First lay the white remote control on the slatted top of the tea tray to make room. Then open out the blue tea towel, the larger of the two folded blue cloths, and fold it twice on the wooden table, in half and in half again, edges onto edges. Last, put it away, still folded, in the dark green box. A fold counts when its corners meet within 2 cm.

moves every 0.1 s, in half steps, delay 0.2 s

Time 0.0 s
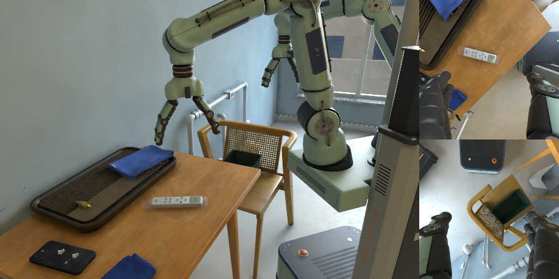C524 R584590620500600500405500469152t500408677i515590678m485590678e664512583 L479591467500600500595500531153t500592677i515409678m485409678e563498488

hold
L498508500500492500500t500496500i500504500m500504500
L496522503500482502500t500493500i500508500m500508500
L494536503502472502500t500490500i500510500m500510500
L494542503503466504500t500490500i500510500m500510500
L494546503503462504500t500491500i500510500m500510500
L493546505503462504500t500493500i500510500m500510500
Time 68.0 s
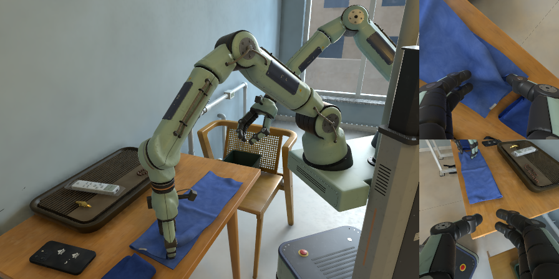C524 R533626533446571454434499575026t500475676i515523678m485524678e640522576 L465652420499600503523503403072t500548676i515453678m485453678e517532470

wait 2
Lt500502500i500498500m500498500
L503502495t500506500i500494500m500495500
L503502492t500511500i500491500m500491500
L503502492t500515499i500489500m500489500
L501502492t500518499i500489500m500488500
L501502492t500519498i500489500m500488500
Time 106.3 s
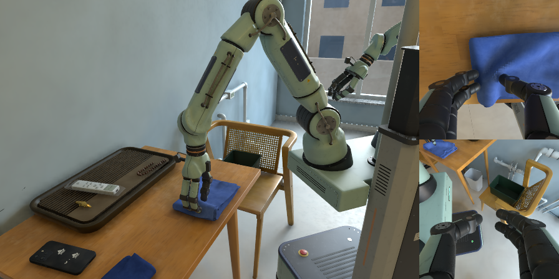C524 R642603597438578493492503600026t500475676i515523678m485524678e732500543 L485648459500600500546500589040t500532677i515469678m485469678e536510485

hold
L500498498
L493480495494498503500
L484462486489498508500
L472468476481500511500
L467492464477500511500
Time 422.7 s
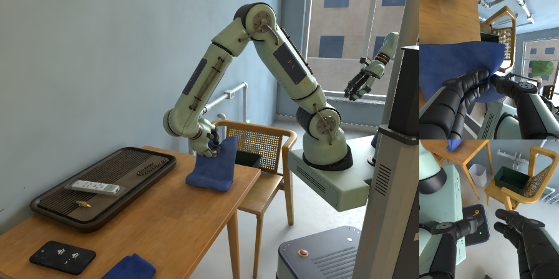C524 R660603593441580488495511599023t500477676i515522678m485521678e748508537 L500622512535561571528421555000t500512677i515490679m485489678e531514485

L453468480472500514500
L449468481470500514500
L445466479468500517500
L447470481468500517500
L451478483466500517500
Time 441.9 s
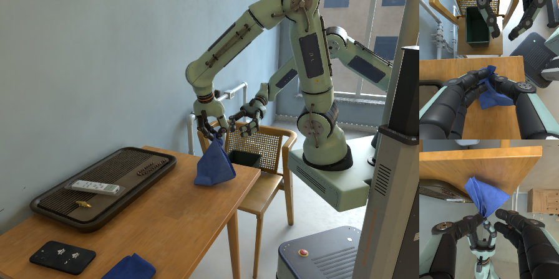C524 R524620545446534423582500443023t500477676i515522678m485521678e615539556 L501616522515593533590501457000t500510678i515491679m485489679e560500483

R486492498 L488498502468494519500
R486492498 L488498502468494519500
R488492498 L488498502468496519500
R490492497 L490500501472496516500
R492494497 L492500501478496513500
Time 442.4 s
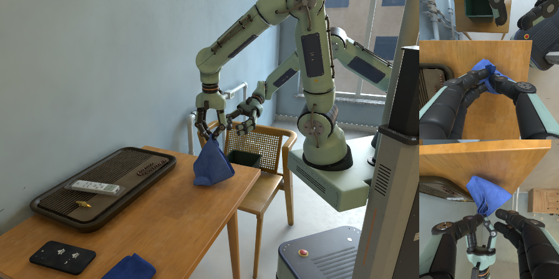C524 R521618544446534423582500443023t500477676i515522678m485521678e614540555 L497615521498600507592505461000t500510678i515491679m485489679e565498483

L496500501
hold
R500498500 L500498500498500502500
hold
L502500500500500500500
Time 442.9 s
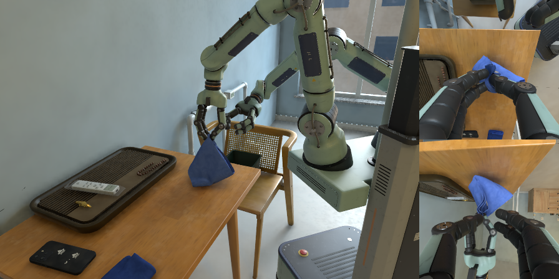C524 R519617543446534423582500442023t500477676i515522678m485521678e614540555 L495615521490599494592507462000t500510678i515491679m485489679e565498485

L502500500
hold
hold
hold
hold
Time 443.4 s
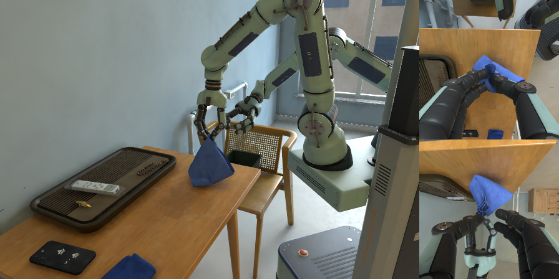C524 R519617544446534423582500442023t500477676i515522678m485521678e614540555 L495615521490599494592507462000t500510678i515491679m485489679e565498485

hold
hold
R491506479500510500500t500501500i500499500
R480514460498522500500t500504500i500496500m500497500
R474518445498530500500t500503499i500498500m500498500
R472520443498532502500t500501500i500500501m500500501
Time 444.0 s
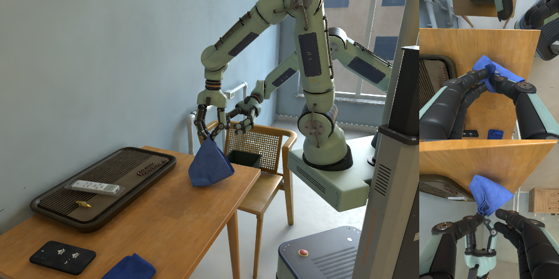C524 R518618541442534425579500439022t500477676i515522678m485521678e614539550 L495615521490599494592507462000t500510678i515491679m485489679e565498485

R472520443500534502500i500501500e500490413
R472520443500534502500t500505499i500496499m500497499e502494409
R474518447500530500500t500500501i500498500m500498500e503498417
R478516459498526500500t500502499i500498499m500497499e503502431
R487508478t500498501i500500501m500500501
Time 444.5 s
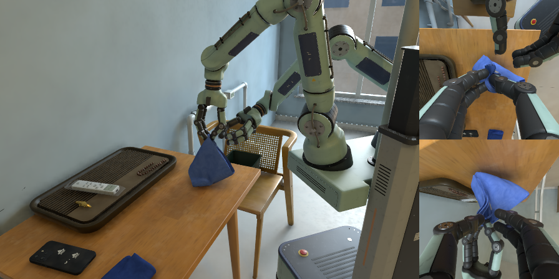C524 R511622529425532442561500421017t500480676i515520678m485520678e614536534 L495615521490599494592507462000t500510678i515491679m485489679e565498485

R497504490
hold
hold
R500498500
hold
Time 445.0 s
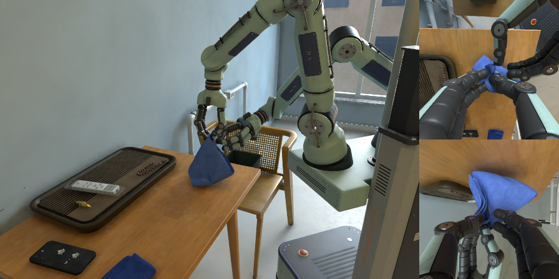C524 R508625523419531450552499415016t500480677i515518678m485519678e614537525 L495615521490599494592507462000t500510678i515491679m485489679e565498485

hold
R500498500
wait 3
R495500493
R490502485
R487504482
R487504482
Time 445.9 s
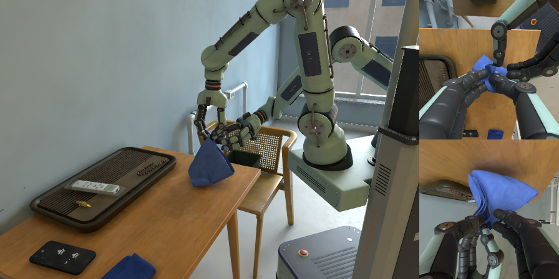C524 R507624522419531450552499415016t500480677i515518679m485519679e614537524 L495615521490599494592507462000t500510678i515491679m485489679e565498485

R488502484
R488502484
R488504486
R488502488
R493500493
